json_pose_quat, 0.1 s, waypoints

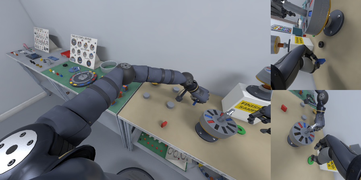R 499 -313 169, 14 -10 -98, 63 78 1, 12, tips 15 27 125, 15 66 125, 7 43 73, -10 40 65, -22 39 57. L 646 -130 65, 51 -10 -85, 20 98 0, 0, tips 15 -35 124, 16 -57 125, 6 -43 71, -10 -40 63, -21 -40 57. Base. Camera 124 38 523, 64 34 -69, 47 -88 0
{"right": {"position": [0.499, -0.313, 0.169], "rotation": [0.083, 0.334, 0.939, -0.026], "gripper": 0.012, "thumb": [0.015, 0.027, 0.125], "index": [0.015, 0.066, 0.125], "middle": [0.007, 0.043, 0.073], "ring": [-0.010, 0.040, 0.065], "little": [-0.022, 0.039, 0.057]}, "left": {"position": [0.646, -0.130, 0.065], "rotation": [0.270, 0.095, 0.958, -0.027], "gripper": 0.000, "thumb": [0.015, -0.035, 0.124], "index": [0.016, -0.057, 0.125], "middle": [0.006, -0.043, 0.071], "ring": [-0.010, -0.040, 0.063], "little": [-0.021, -0.040, 0.057]}, "base": [0.000, 0.000, 0.000]}

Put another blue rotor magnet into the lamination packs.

{"right": {"position": [0.484, -0.344, 0.161], "rotation": [0.097, 0.354, 0.929, -0.037], "gripper": 0.011, "thumb": [0.015, 0.028, 0.124], "index": [0.016, 0.065, 0.125], "middle": [0.006, 0.043, 0.073], "ring": [-0.010, 0.040, 0.066], "little": [-0.021, 0.039, 0.058]}, "left": {"position": [0.637, -0.127, 0.094], "rotation": [0.271, 0.091, 0.958, -0.026], "thumb": [0.016, -0.048, 0.120], "index": [0.018, -0.044, 0.120], "middle": [0.006, -0.043, 0.068], "ring": [-0.010, -0.040, 0.061], "little": [-0.020, -0.041, 0.055]}, "base": [0.000, 0.000, -0.001]}
